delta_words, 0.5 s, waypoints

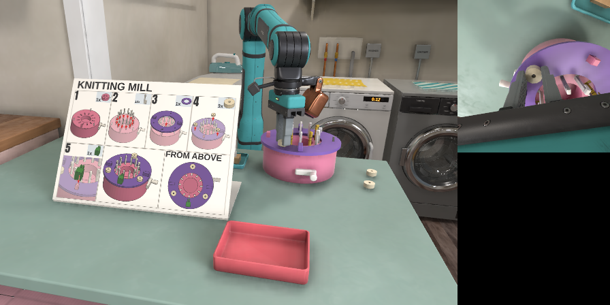R 145 283 856, 0 100 0, -32 0 95, 24. Camera 399, 0 35 94, 100 -1 0

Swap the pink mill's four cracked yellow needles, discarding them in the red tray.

R right 0 ccw 60 close 24
